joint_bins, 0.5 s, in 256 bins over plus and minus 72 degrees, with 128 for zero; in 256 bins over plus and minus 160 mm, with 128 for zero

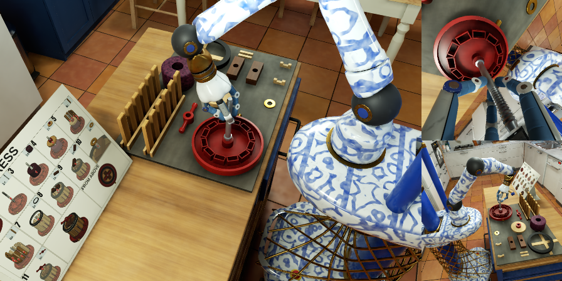R joints 29 36 57 101 -21 83 -149, 403 84 159, -41 -6 -91, -91 -8 41, 15, tips 0 -18 145, 12 8 147, -12 7 146. Torso joints 595. Base. Camera 205 748 938, 22 -58 -79, -94 -35 0

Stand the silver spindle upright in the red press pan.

131 124 130 132 128 122 128 38 128 126 128 132 130 128 124 130 128 128 128 128 128
